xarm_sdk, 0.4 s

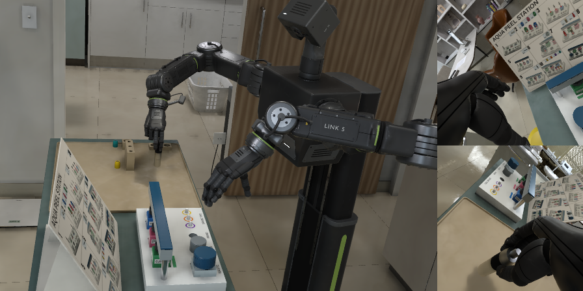R 398 -260 139, -1 -1 -100, 37 93 -1, 14, tips 12 24 104, 20 53 106, 5 50 105, -9 36 47, -18 35 43. L 453 343 290, 0 0 -100, -100 0 0, 81, tips 13 10 103, 18 -89 104, 3 -90 105, -11 -90 102, -24 -88 86. Base. Camera 941 1240 836, -42 -82 -39, -91 41 11
right.set_servo_cartesian([398.4, -259.6, 138.8, -179.6, -0.1, 158.1])
right.set_gripper_position(152)
right.move_thumb(11.8, 24.5, 104.4)
right.move_index(20.3, 52.6, 105.7)
right.move_middle(4.6, 50.4, 104.7)
right.move_ring(-8.6, 35.5, 46.8)
right.move_little(-18.1, 34.9, 43.0)
left.set_servo_cartesian([453.2, 342.9, 289.7, 179.9, 0.0, -90.0])
left.set_gripper_position(850)
left.move_thumb(12.6, 10.3, 103.3)
left.move_index(17.7, -89.0, 104.3)
left.move_middle(3.3, -89.5, 105.3)
left.move_ring(-10.6, -90.1, 102.1)
left.move_little(-23.7, -87.9, 85.7)
base.move(0.0, 0.0, 0.0)

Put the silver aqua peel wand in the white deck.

right.set_servo_cartesian([396.3, -142.4, 144.2, -179.9, -0.2, 162.7])
right.set_gripper_position(5)
right.move_thumb(13.3, 34.8, 101.9)
right.move_index(19.4, 45.6, 103.2)
right.move_middle(5.6, 48.4, 103.7)
right.move_ring(-8.6, 36.1, 46.6)
right.move_little(-17.6, 34.1, 43.7)
left.set_servo_cartesian([453.2, 343.3, 289.7, 179.9, -0.1, -90.0])
base.move(0.1, 0.1, 0.0)
